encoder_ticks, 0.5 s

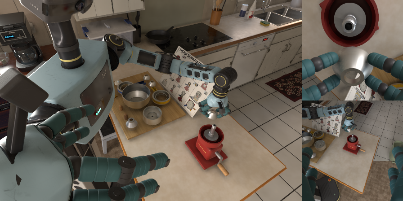R joints 25 86 40 107 -40 97 -107, 310 -298 660, 40 75 -53, 89 -45 4, 112, tips 19 -66 131, 19 66 131, -19 66 131, -19 -66 131. L joints 57 30 -48 82 57 -107 44, 543 203 225, 0 1 -100, -99 -15 0, 35, tips 19 26 111, 19 -25 112, -19 -25 112, -19 25 112. Torso joints 899. Base. Camera 385 -415 864, -15 71 -69, 98 21 0
2328,3023,2502,3270,1599,3147,835,112,19,-66,131,19,66,131,-19,66,131,-19,-66,131,2691,2391,1501,2977,2691,834,2551,35,19,26,111,19,-25,112,-19,-25,112,-19,25,112,899,0,0,2048

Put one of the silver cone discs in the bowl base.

2329,3024,2502,3271,1600,3146,837,112,19,-66,131,19,66,131,-19,66,131,-19,-66,131,2730,2300,1462,2899,2672,857,2488,20,19,12,103,19,-4,99,-19,-4,99,-19,4,99,899,0,0,2048
